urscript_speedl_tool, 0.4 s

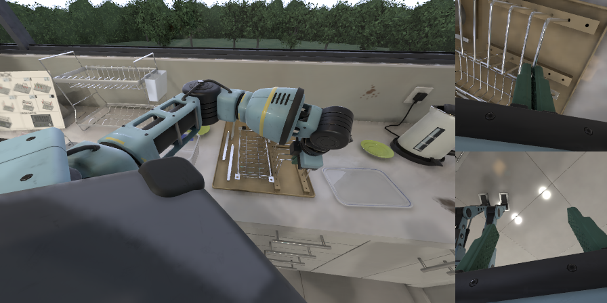R 443 242 -202, 0 100 0, 80 0 -60, 90. L 232 375 358, 5 91 42, -10 42 -90, 3. Base. Head 49 43. Camera 1349, 0 68 73, 100 0 0

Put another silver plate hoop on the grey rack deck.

speedl(in_tool([0.000, 0.000, 0.000, 0.00, 0.00, 0.00]), a=5) # right
rq_move(48) # right
speedl(in_tool([-0.001, -0.029, -0.059, 0.00, 0.00, 0.00]), a=5) # left
rq_move(255) # left
set_base([0.000, 0.000, 0.000])
set_head([0.00, 0.00])
